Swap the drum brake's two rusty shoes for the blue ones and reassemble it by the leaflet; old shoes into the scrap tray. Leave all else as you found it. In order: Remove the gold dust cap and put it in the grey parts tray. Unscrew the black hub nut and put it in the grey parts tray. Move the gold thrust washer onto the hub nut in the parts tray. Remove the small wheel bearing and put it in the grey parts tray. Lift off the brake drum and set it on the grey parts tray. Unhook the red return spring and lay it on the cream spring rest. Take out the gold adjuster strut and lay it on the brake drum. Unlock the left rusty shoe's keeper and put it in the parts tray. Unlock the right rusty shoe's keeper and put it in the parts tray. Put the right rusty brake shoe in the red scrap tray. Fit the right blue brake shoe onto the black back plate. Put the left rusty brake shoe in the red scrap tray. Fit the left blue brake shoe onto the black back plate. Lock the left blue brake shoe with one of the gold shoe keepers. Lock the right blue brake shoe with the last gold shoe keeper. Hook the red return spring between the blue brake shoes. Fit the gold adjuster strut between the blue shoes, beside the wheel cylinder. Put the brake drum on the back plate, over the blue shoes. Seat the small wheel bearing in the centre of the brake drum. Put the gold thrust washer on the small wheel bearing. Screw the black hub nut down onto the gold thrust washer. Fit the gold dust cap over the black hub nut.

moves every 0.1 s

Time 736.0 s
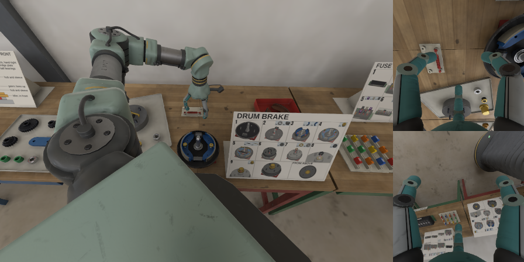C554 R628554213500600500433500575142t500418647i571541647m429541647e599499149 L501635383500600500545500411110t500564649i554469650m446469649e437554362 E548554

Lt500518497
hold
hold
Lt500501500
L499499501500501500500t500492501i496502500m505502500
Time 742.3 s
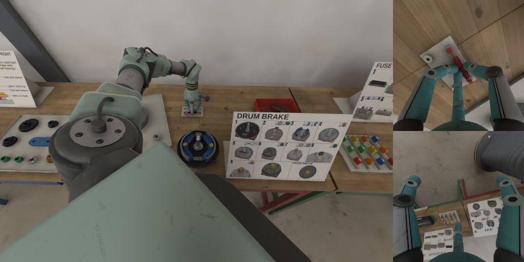C554 R628553213500600500433500575142t500418647i571541647m429541647e599499149 L492661404499599489496489401008t500519647i507495646m494495646e452568364 E548554

Lt500494498m505504497
hold
hold
hold
hold
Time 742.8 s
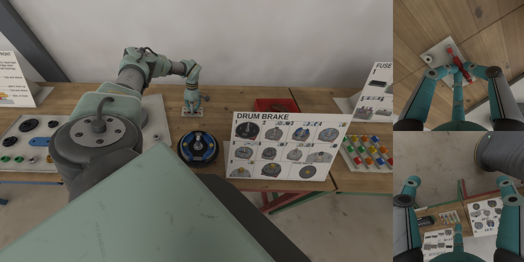C554 R628553213500600500433500575142t500418647i571541647m429541647e599499149 L492661404499599489496489401008t500519647i507495646m494495647e452568364 E548554

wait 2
Lt500492497i494504497m507505496
Lt500487494i487508492m513509491
L500500499t500481491i481512486m520513485
Li481512486
Lt500484492i484510488m518511487
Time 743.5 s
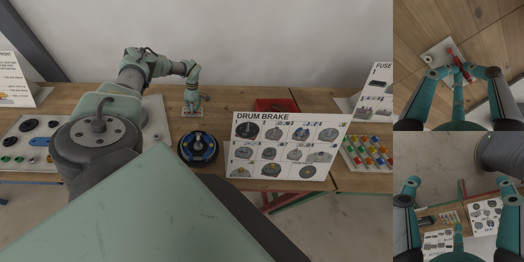C554 R628554213500600500433500575142t500418647i571541647m429541647e599499149 L492661404499599489496489401005t500518647i506496645m495496646e452568364 E548554

Lt500488495i489507493m512508492
Lt500493497i494504497m507505496
Lt500494497i496503497m506504496
Li495503497
hold
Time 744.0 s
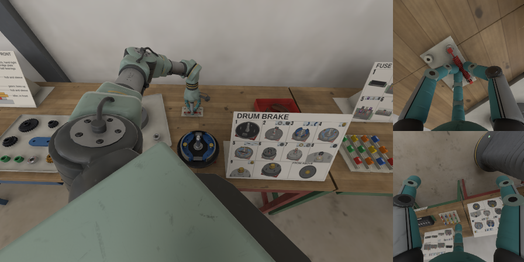C554 R628554213500600500433500575142t500418647i571541647m429541647e599499149 L492661404499599489496489401006t500519647i506496645m494496646e452568364 E548554

hold
L499499498
L499498499
L499496499
L499495499
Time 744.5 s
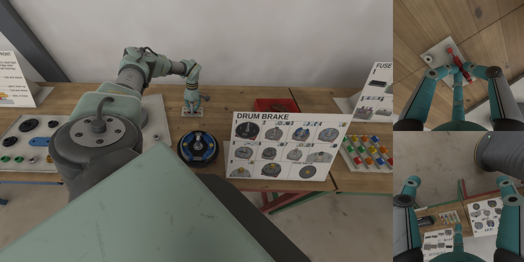C554 R628554213500600500433500575142t500418647i571541647m429541647e599499149 L492661404499599489496489401006t500518647i506496645m494496646e452568364 E548554

L499494499
L499494498
L499494498
L499494499
L499494500
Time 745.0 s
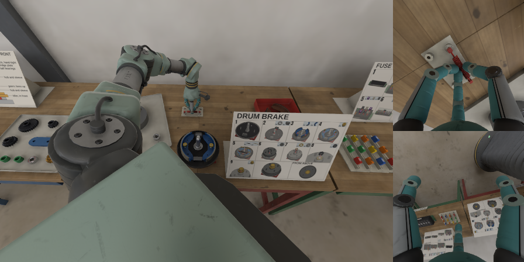C554 R628553213500600500433500575142t500418647i571541647m429541647e599499149 L492659404499599490496489401006t500518646i506496646m494496646e451567364 E548554

hold
hold
hold
L500494497
L500490496
L500487496
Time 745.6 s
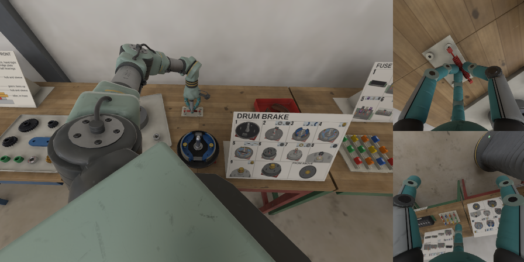C554 R628553213500600500433500575142t500418647i571541647m429541647e599499149 L492657404499599489496489401006t500518646i506496646m494496646e450566364 E548554

L499487497
L499490498
hold
hold
hold
hold
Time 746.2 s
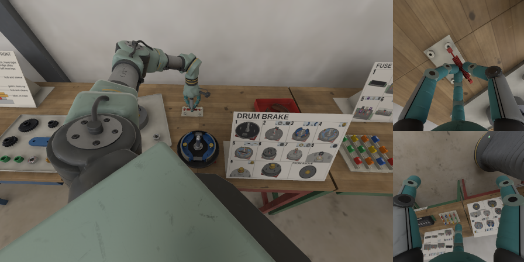C554 R628553213500600500433500575142t500418647i571541647m429541647e599499149 L492654403499599489496489401006t500518646i506496646m494496646e448564364 E548554

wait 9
L500491498
L500482497
L500471496
L499464494499500499500
L499462488498500500500
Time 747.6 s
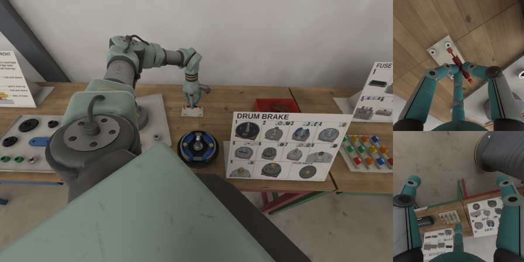C554 R628553213500600500433500575142t500418647i571541647m429541647e599499149 L492646402500599489496489401006t500518646i506496646m494496646e445560364 E548554

L499464482497500500500
L501470473496500500500
L501475468496500500500
L501479464496500500500
L500481463496500500500e485490496
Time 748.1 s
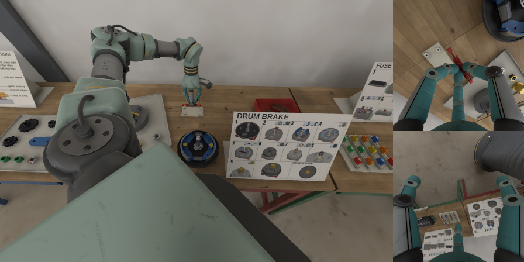C554 R628553213500600500433500575142t500418647i571541647m429541647e599499149 L493633391500599485496485401006t500518646i506496645m494496646e437554362 E548554

L500481462496500500500
L500481462495500500500
L500480462496500500500
L500481462496500500500
L501484462496500500500
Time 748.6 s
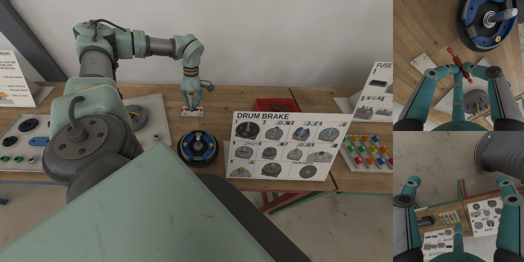C554 R628553213500600500433500575142t500418647i571541647m429541647e599499149 L493625375500598479496479402006t500518646i506496645m494496646e430550360 E548554

L502488461495500500500
L504492460495500500500
L506495459496501500500
L506497459496501500500
L506498459496500500500
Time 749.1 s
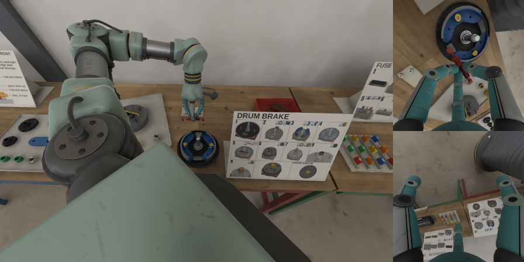C554 R628553213500600500433500575142t500418647i571541647m429541647e599499149 L495622358500596473495473404006t500518646i506496645m494496646e428550359 E548554

L506499458496500500500
L507499458496500500500
L508499458496500500500
L508501459496500500500
L507508464496500500500
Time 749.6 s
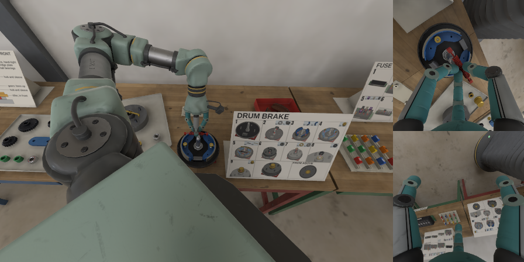C554 R628553214500600500433500575142t500418647i571541647m429541647e599499149 L498622339499595468496468405006t500517646i506496645m494496646e430551360 E548554

L505517470496500500500
L503528481e512510504
L500535490e511511503
L499538498
L498538502
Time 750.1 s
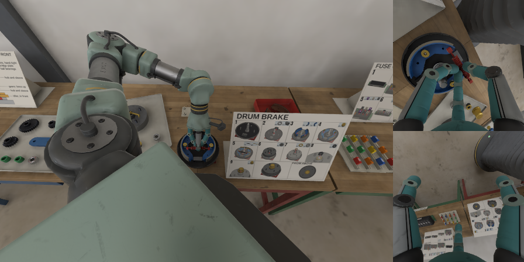C554 R628554214500600500433500574142t500418647i571541647m429541647e599499149 L500635331499593464496464407006t500517646i506496645m494496646e434557361 E548554

L499532504
L499523503
L500512501
L499505500
hold
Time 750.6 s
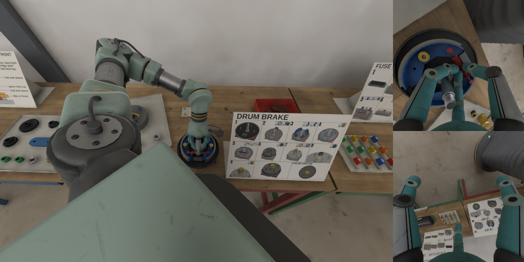C554 R628554213500600500433500575142t500418647i571541647m429541647e599499149 L500645333499593464496464407006t500517646i506496645m494496646e436561362 E548554

hold
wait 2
L500499500
L500500500500501499500
L500501500
L499502501
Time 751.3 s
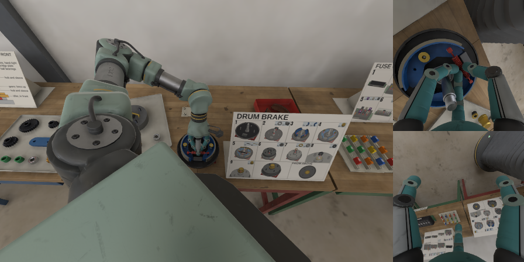C554 R628554213500600500433500575142t500418647i571541647m429541647e599499149 L500646333499594465495465407006t500517646i506496645m494496646e436561362 E548554

L499502501
L499502501500501500500
hold
hold
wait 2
L499500499
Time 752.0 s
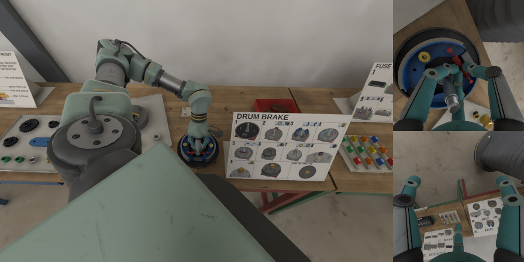C554 R628554213500600500433500575142t500418647i571541647m429541647e599499149 L500647333499593464494464407006t500517646i506496645m494496646e437562362 E548554

hold
L499501499
L500501499
L500501499
hold
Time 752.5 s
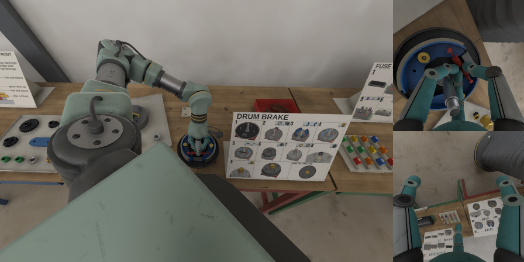C554 R628554213500600500433500575142t500418647i571541647m429541647e599499149 L500648333499593464494464407005t500517646i506496645m494496646e437562362 E548554

L499501499
L499501500
L500501500
L500501499
L500501499
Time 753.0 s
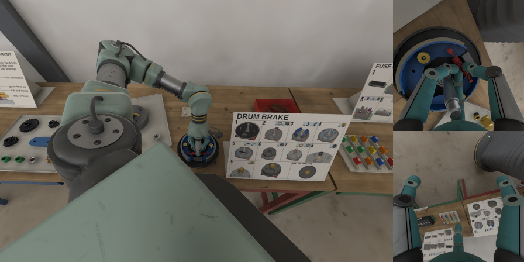C554 R628554214500600500433500575142t500418647i571541647m429541647e599499149 L500648333499593464494464407005t500517646i506496645m494496646e437562362 E548554

L500499499
hold
hold
hold
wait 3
L499499499
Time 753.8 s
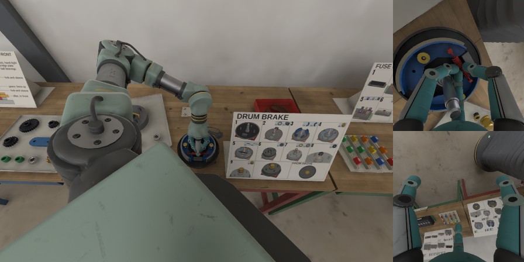C554 R628554214500600500433500575142t500418647i571541647m429541647e599499149 L500648333499593464494464407005t500517646i506496645m494496646e437562362 E548554

hold
hold
L499499499
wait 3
L499500499
hold
L499500500
L499500500
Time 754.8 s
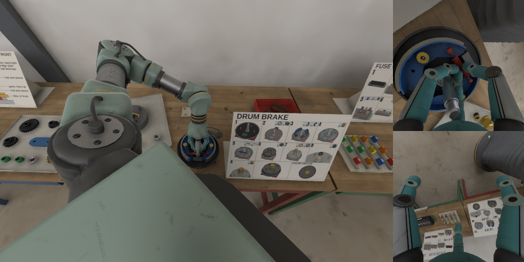C554 R628554214500600500433500575142t500418647i571541647m429541647e599499149 L499648333499593464494464407005t500517646i506496645m494496646e437562362 E548554

L499501500
hold
L499501499
L498501499
L498501500
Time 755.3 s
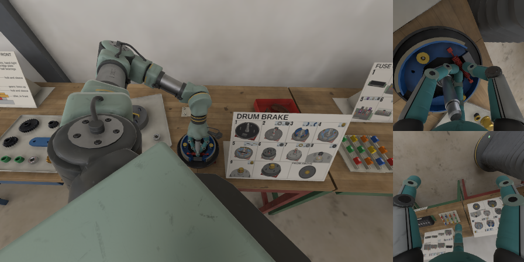C554 R628554213500600500433500575142t500418647i571541647m429541647e599499149 L499649333499593464494464407005t500517646i506496645m494496646e437563362 E548554

hold
L499499499
hold
hold
hold
hold
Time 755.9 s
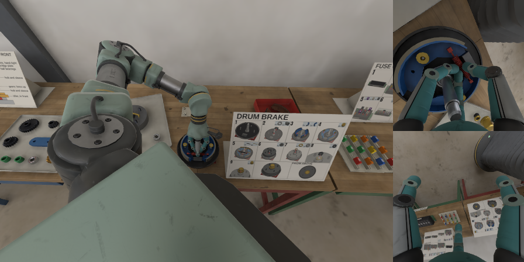C554 R628554213500600500433500575142t500418647i571541647m429541647e599499149 L499649333499593464494464407005t500517646i506496645m494496646e437563362 E548554

hold
L498499500
L498500500
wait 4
L499500499t500495498i496503497m505503497
Lt500498499i502499499m498500499
Lt500502500i509495500m491495500
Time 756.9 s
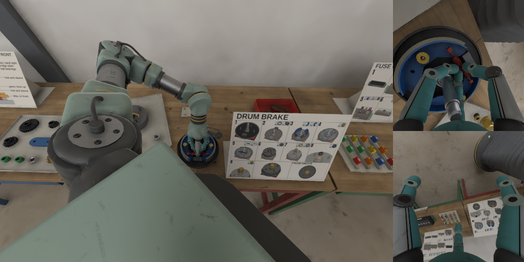C554 R628554213500600500433500575142t500418647i571541647m429541647e599499149 L499649333499593464494464407006t500517646i507496645m494496646e437563362 E548554

L499499499t500504501i511494502m488493501
Lm487493502
Li505497501
Lt500501500m497498500
hold
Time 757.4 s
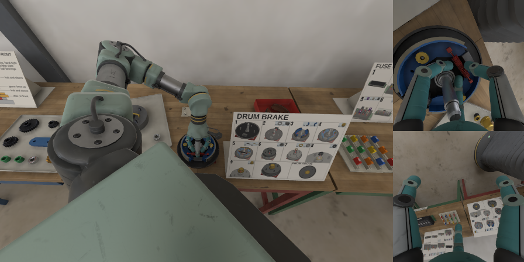C554 R628554213500600500433500575142t500418647i571541647m429541647e599499149 L499649333499593464494465407027t500521647i518490647m481489647e437563362 E548554

Lm501501500
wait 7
L499497499
L499495499
L499494499
L499493499
